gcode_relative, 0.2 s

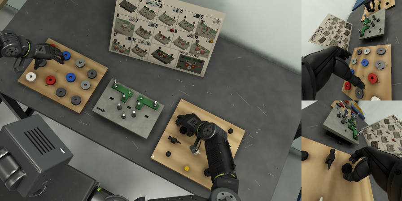R 507 -274 30, 0 3 -100, 42 91 3, 40, tips 13 13 105, 20 65 105, 6 65 105, -9 34 55, -18 32 50. L 450 281 144, 0 0 -100, -71 71 0, 81, tips 13 10 103, 18 -89 104, 3 -90 105, -11 -90 102, -24 -88 86. Base. Camera 34 -251 1396, 35 10 -93, 46 -89 8

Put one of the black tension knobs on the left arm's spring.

T1 G91 G1 X0.3 Y0.0 Z-5.8 A0.0 B0.0 C0.0 S39.4
